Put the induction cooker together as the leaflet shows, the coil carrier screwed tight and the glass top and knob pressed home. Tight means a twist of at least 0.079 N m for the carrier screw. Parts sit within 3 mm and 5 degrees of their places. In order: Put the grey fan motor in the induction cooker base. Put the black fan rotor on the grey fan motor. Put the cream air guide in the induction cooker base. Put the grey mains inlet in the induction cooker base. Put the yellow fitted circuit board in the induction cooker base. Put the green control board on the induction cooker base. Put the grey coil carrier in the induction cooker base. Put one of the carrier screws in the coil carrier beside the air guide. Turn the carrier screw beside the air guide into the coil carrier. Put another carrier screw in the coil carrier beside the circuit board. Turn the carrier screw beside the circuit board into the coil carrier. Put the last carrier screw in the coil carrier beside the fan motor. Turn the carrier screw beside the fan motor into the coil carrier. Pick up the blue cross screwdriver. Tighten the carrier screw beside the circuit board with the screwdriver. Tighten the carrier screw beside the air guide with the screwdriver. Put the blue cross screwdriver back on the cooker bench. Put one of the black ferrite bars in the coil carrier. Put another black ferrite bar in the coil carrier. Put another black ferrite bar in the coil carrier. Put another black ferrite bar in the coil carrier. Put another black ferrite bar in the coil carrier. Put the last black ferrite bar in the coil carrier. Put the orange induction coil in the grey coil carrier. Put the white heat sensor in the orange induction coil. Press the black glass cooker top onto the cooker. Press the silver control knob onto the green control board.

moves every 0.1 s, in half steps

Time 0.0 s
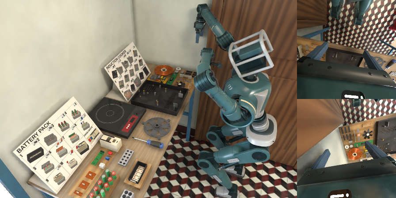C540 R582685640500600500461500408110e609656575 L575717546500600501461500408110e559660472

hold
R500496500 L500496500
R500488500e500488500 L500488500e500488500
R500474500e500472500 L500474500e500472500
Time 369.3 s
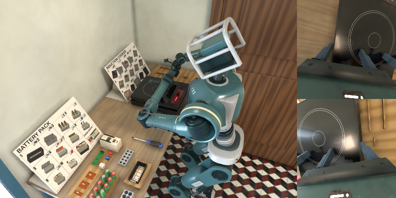C540 R520744589456590499531516594083e618680595 L500745546468589531542484589082e488708461

hold
R491494475495494505500
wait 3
R492500477 L511498516504504501500
R492506477495494505500 L511502516
R491508475495494505500 L513506514
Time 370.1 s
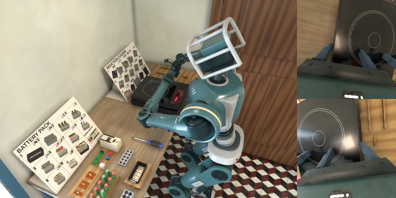C540 R520745589455590498531517594083e618680595 L500746546467589531543485589082e489709461

R489506476 L511504514
R489506476 L511504514
R489506476 L511504514
R491506475 L513504514506504499500
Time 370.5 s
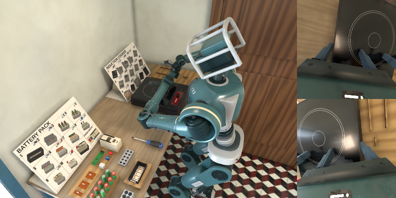C540 R520748589455589498531517594083e617680595 L500748546467589531543485589082e489710461

R491504475 L513502514
hold
hold
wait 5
R491506475 L513504516
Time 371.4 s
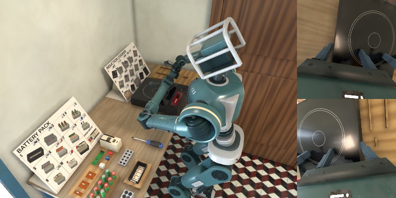C540 R519748589455589499531517594083e617680596 L500749546466589531543485589082e489710461

R491512475 L513510516
R491516475 L513512516
R491520475 L515518516
hold
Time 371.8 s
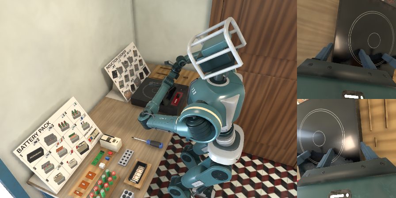C540 R519749589454589499531517594083e617680596 L500749546465588532543485589082e489710461

R492520477494494501500
hold
hold
R491512475 L515510516
R491504475 L515502516
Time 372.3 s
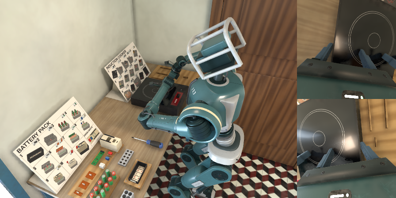C540 R519749589454589499531517594083e617680595 L500749546465588532543485589082e489710461

R491498475 L515496514
R491492475 L515490516
R491490475 L513488516
hold
